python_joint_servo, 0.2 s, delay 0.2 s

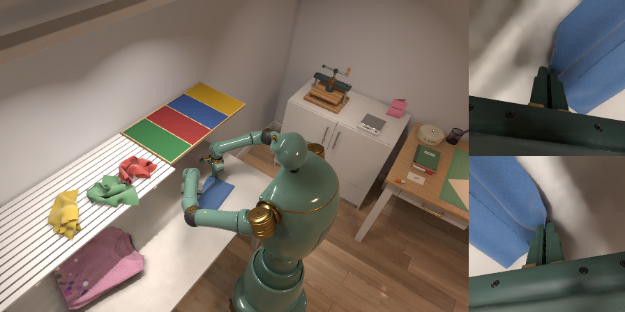R joints 79 20 -91 68 104 -87 8, 561 -117 823, 1 6 -100, 92 -40 -1, 2. L joints 74 19 -83 71 99 -95 25, 545 102 822, 1 -4 -100, -83 -56 2, 2. Torso joints 322. Base. Camera -199 963 2302, 36 -61 -70, -82 -57 8
right.servo_j([1.383, 0.356, -1.592, 1.185, 1.814, -1.520, 0.132])
right.gripper.move(0.002)
left.servo_j([1.287, 0.339, -1.447, 1.247, 1.725, -1.664, 0.435])
left.gripper.move(0.002)
torso.move(0.322)
base.move(0.000, 0.000, 0.000)

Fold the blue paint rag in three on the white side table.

right.servo_j([1.387, 0.412, -1.579, 1.310, 1.835, -1.575, -0.045])
left.servo_j([1.290, 0.391, -1.446, 1.381, 1.761, -1.720, 0.274])
left.gripper.move(0.001)
